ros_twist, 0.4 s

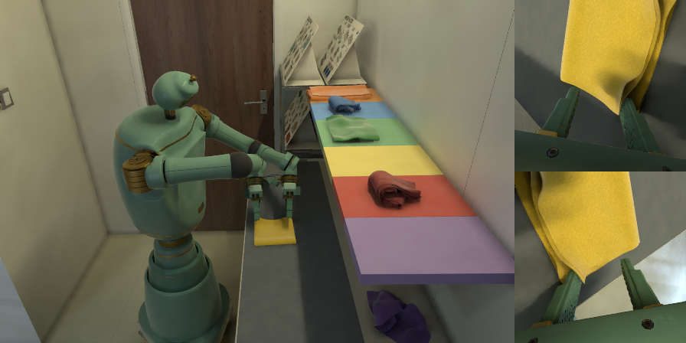R 391 -13 892, 17 -62 -76, 15 -75 64, 48. L 511 22 895, 11 -64 -76, -19 74 -65, 48. Base. Camera 703 -1172 1767, -22 85 -49, 97 24 -3

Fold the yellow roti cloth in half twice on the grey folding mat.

right_twist: {linear: {x: -0.007, y: 0.043, z: 0.019}, angular: {x: 0.24, y: 0.06, z: 0.00}}
right_gripper: {position: 0.048}
left_twist: {linear: {x: -0.009, y: 0.043, z: 0.018}, angular: {x: 0.25, y: 0.05, z: -0.02}}
left_gripper: {position: 0.048}
cmd_vel: {linear: {x: 0.000, y: 0.000}, angular: {z: 0.000}}
